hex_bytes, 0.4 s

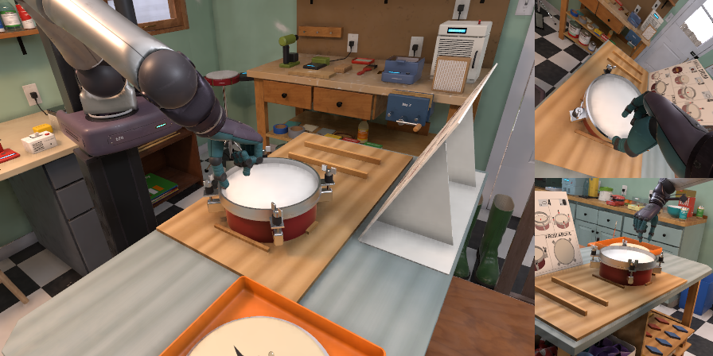R -75 320 569, 0 100 0, 66 0 75, 26, tips 15 19 124, 15 75 125, 7 44 74, -10 40 66, -21 39 60. Base. Camera 469, -2 50 87, 100 5 0

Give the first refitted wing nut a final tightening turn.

8F48038158007F4464AF77FE7DB800800820800800800800800800800800800800800800800
